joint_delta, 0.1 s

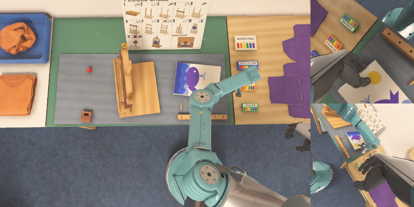R joints 95 19 -68 118 88 -99 50, 325 -20 380, -23 -26 -94, 63 70 -35, 32, tips 15 24 124, 24 71 125, 6 71 125. L joints 61 23 -70 61 55 -89 -30, 485 257 64, -30 68 -67, -28 61 74, 33, tips 15 -23 124, 23 -71 125, 6 -72 126. Torso joints 387. Base. Camera 77 421 1154, 16 8 -98, 49 -87 0

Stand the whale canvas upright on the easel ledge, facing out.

R500500500500500500500501t500500500i500501500m500500500 L517541516577517445518499t500499500i500500500m500500500 B500500500
